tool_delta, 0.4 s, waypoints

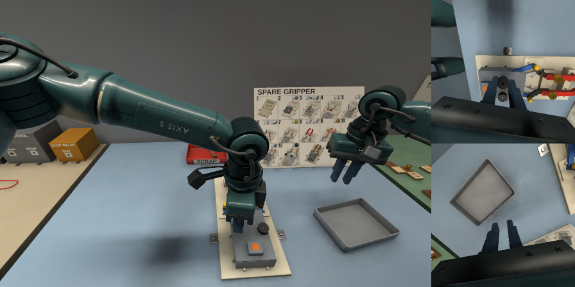R 336 332 343, 0 100 0, -96 0 27, 19. L 51 355 232, 2 100 -1, 16 1 99, 23. Base. Camera 443, 0 54 84, 100 0 0

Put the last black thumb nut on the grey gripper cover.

R500500500 L500499522500500500477 B500500500
